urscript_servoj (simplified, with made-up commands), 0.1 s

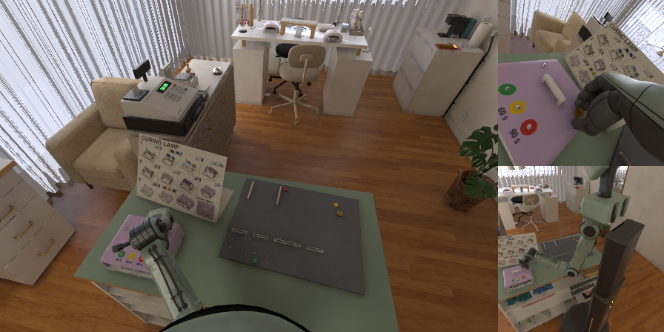R joints -28 9 101 -16 -74 23, 591 228 111, 3 -1 -100, 100 7 3, 25, tips 19 34 148, 31 78 150, 8 79 149, -14 49 74. Torso joints 769. Base. Camera 109 -13 921, 69 -11 -72, -16 -99 0
servoj([-0.4843, 0.1512, 1.7630, -0.2721, -1.2919, 0.4015])
rq_move(199)
set_thumb([0.019, 0.034, 0.148])
set_index([0.031, 0.078, 0.150])
set_middle([0.008, 0.079, 0.149])
set_ring([-0.014, 0.049, 0.074])
set_torso([0.769])
set_base([0.000, 0.000, 0.0000])

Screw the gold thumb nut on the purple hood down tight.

servoj([-0.3956, 0.1402, 1.7736, -0.0389, -1.2347, 0.0579])
rq_move(198)
set_middle([0.008, 0.078, 0.149])
set_ring([-0.014, 0.048, 0.078])
set_base([0.000, 0.000, -0.0003])
